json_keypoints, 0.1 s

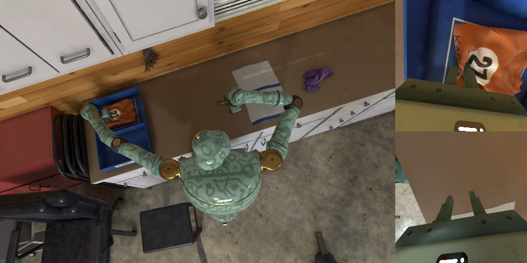R 440 -89 134, 18 17 -97, 93 29 23, 39. L 514 706 32, 24 -1 -97, 20 -98 6, 16. Base. Camera -69 7 1246, 32 8 -94, -7 -99 -11
{"right": {"points": [418.2, -109.8, 250.0, 413.0, -97.9, 127.1, 467.7, -81.0, 140.5]}, "left": {"points": [485.1, 706.6, 148.4, 517.3, 688.4, 32.8, 510.0, 723.4, 30.8]}, "base": [0.0, 0.0, 0.000]}

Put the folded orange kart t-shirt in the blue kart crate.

{"right": {"points": [418.1, -109.7, 250.0, 412.9, -97.9, 127.2, 467.7, -80.9, 140.6]}, "left": {"points": [484.2, 708.2, 147.7, 517.2, 685.8, 32.3, 508.1, 729.6, 29.9]}}
